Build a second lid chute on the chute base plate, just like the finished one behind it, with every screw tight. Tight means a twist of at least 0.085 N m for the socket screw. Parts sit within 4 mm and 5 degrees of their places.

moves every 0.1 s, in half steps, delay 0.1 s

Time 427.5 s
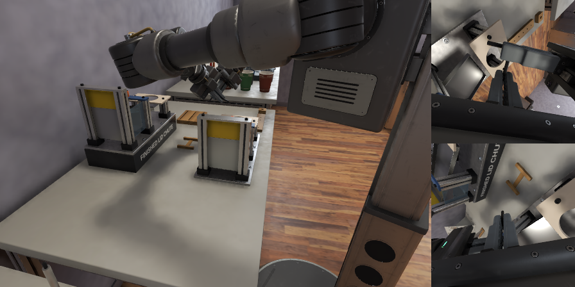C528 R497579494442571459557571541008e592513547 L506579487557571541558430542005e457528398

hold
hold
R507492504
R517480511
R525474521 L497504498499502502500
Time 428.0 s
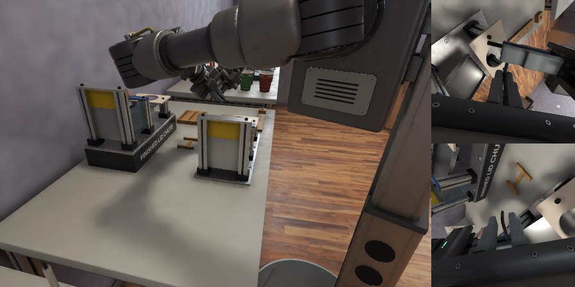C528 R497579494443571459557571541020e592512547 L506579487557571541558430542005e457528398

R530482531 L492512497496508507500
R536498544 L484522495492516512500
R539516558 L474532493490524520500
R535522557 L463546491487532525500
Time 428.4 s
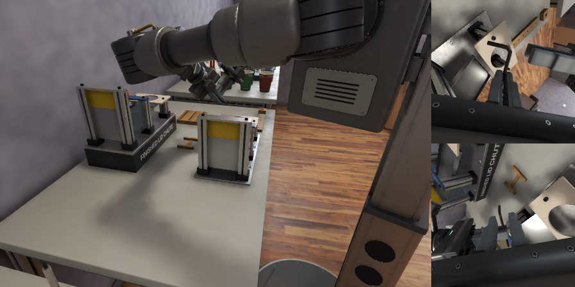C528 R503576500442570459557571541020e600510549 L504581486556574536563433540005e458525400

R527518543 L454556490484538533500
R516510524 L446562487485542538500
R506504509 L440564486488546542500
L439564487492546542500
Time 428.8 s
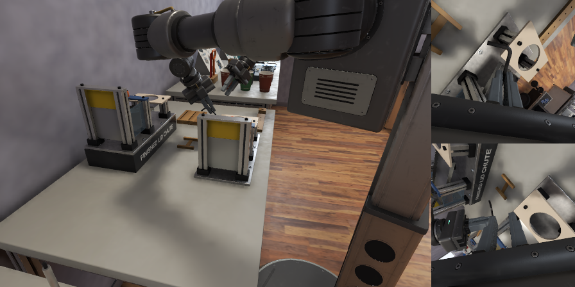C528 R509579510442570459557571541020e608511549 L495592484546588514584452526005e466516414

R500500500 L438564489495548544500
R500500500 L440564490498546544500
L442558494502542542500
L451554495504536535500
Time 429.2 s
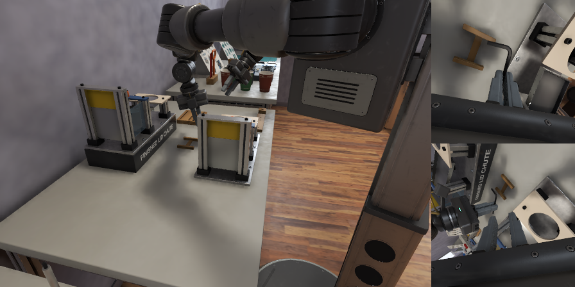C528 R509579510442570459557571541020e608511549 L483605482520598499598480497005e477514425

L464552496504528527500
L479548499505518515500
L491542499503508507500
L497528501
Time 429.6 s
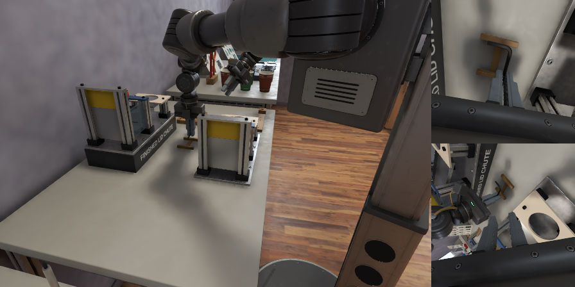C528 R509579510442571459557571541020e608511549 L475616481501600500597499476005e480518427

L503514499
hold
L500500500
hold
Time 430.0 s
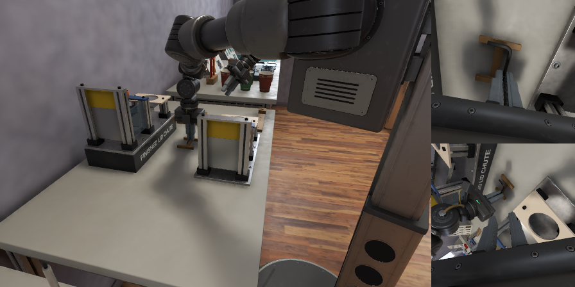C528 R509579510442570459557571541020e608511549 L475620482500600500597500475005e481520427

hold
L501514498500498500500
L499528497
L499532497
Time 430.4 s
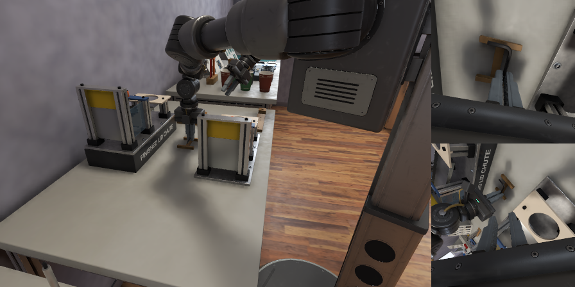C528 R509579510442570459557571541020e608511549 L474621482500600500597500476005e482521427

L498522499
L500512500
L503504499500500500500
hold
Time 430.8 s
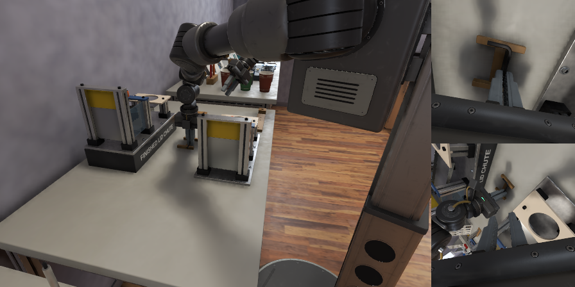C528 R509579510442570459557571541020e608511549 L474625481500600500597500477005e484525428

hold
L500504500500500500515
hold
hold
hold
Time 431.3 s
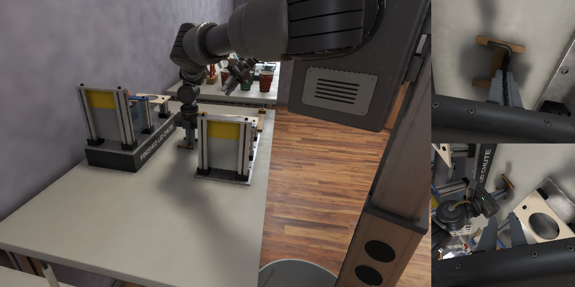C528 R509579510442570459557571541020e608511549 L474625481500600500597500477011e484525428

R502498501500500500538 L500496500
R511492502503500495500 L501480498
R523484508508500488500 L501462498500500500538
R538472515515500481500 L499438494
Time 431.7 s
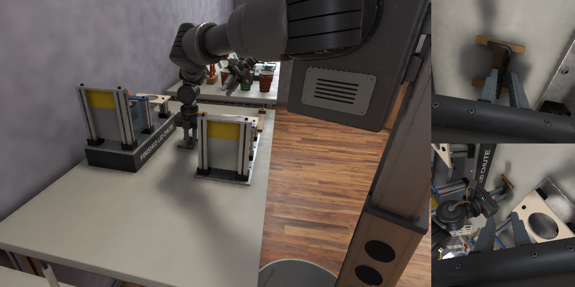C528 R510579510443572459558570542035e608511549 L474624481500600500597500477020e483524428

R553462522519500474500e503434499 L496420488
R568450527524500466500 L494406480
R579444532528500459500 L494402472
R586438536532500457500 L493402470
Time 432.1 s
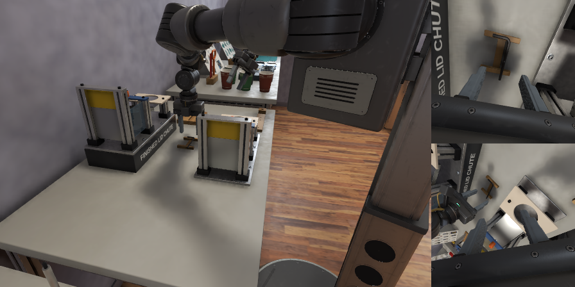C528 R520572515457585469569553549058e609499550 L474609479499600500597501476058e475512424

R590436538532500457500 L492402471
R590438538530500457500e483406478 L492404471
R586444536527500461500e486396470 L492404471
R581456533519500470500e503406469 L492402469e484416466
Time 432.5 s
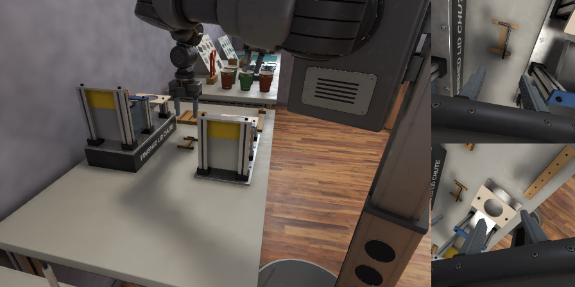C528 R538559522484598489580520557058e607481547 L472589473499600501597501476058e467497416

R573472527514500478500e519430477 L492402469e493408467
R557498522e523472491 L495408471e497420467
R540522516503498495500e519504503 L496420476e502432471
R520536510 L495440485e507442478
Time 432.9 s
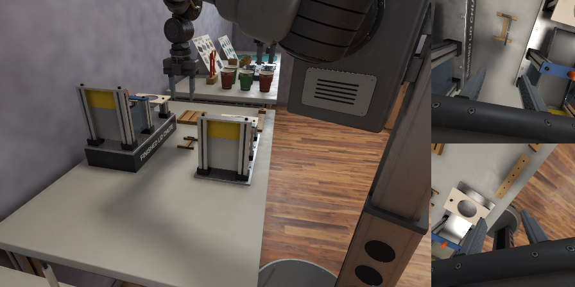C528 R553553528499600500582501558058e610467542 L471569467499600501597501477058e464480409

R505536503 L495462490e508460488
R500522500 L497482493
hold
hold
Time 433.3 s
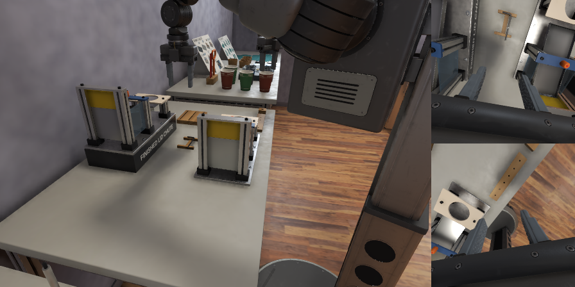C528 R555560529500600500581500559058e611471544 L470560465500600500597501477058e465471405

hold
L500500500
hold
hold
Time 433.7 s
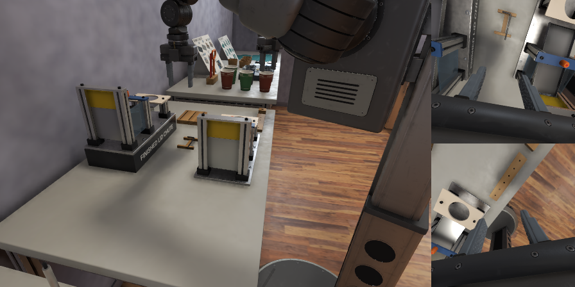C528 R555560529500600500581500559058e611471544 L470560464500600500597500477058e465471405

L498502499
hold
L500500500
hold
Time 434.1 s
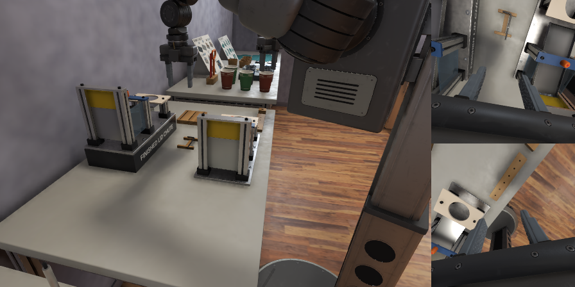C528 R555560529500600500581500559058e611471544 L470560464500600500597500477058e465471405

hold
hold
hold
hold
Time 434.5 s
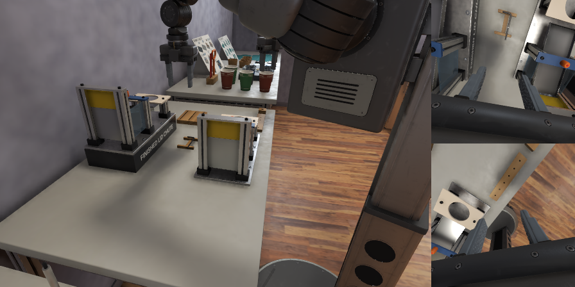C528 R555560529500600500581500559058e611471544 L470560464500600500597500477058e465471405

hold
hold
hold
hold
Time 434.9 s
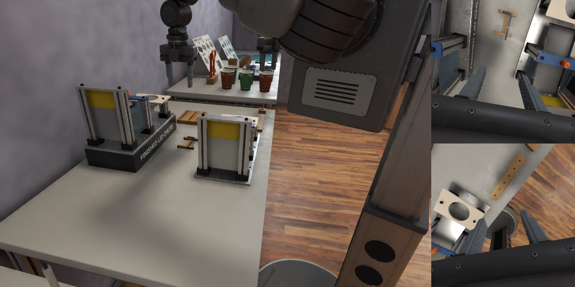C528 R555560529500600500581500559058e611471544 L470560464500600500597500477058e465471405

done
